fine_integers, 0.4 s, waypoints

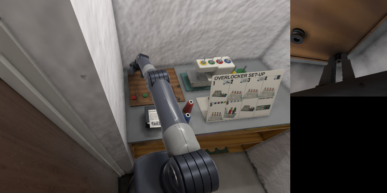R 818 151 30, 38 37 -85, -69 72 0, 14. Base. Head -7 54. Camera 15 145 817, 58 -7 -81, -13 -99 0
81838,15087,2971,-9775,24229,2808,1417,0,0,0,-1269,9421

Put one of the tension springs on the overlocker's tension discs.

80836,11044,8407,-9775,24209,2794,48,0,82,0,-1261,9406
